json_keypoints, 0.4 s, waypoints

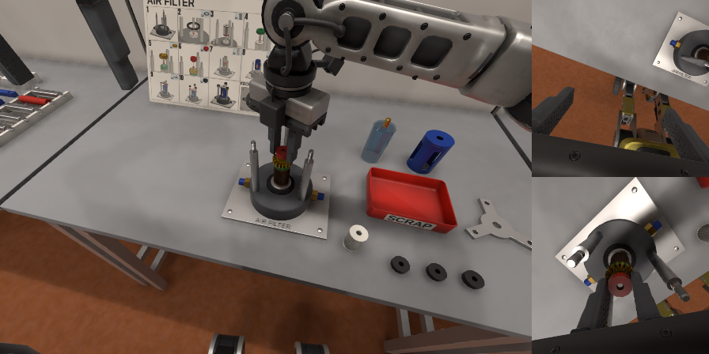R 415 1 142, -1 0 -100, -59 -81 1, 27. L 331 229 314, 0 0 -100, 0 -100 0, 110. Base. Head 5 50. Camera 117 7 423, 64 6 -77, 9 -100 0
{"right": {"points": [416.7, 1.0, 262.3, 429.3, 19.8, 142.1, 401.6, -18.3, 142.5]}, "left": {"points": [331.5, 229.6, 433.9, 331.4, 164.5, 313.9, 331.5, 294.5, 313.8]}, "base": [0.0, 0.0, 0.000], "head": [0.086, 0.873]}

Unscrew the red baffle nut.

{"right": {"points": [416.8, 0.7, 263.3, 414.9, 22.3, 143.3, 416.0, -20.9, 143.3]}, "left": {"points": [331.4, 229.6, 433.9, 331.4, 164.5, 313.9, 331.4, 294.5, 313.8]}, "head": [0.086, 0.871]}
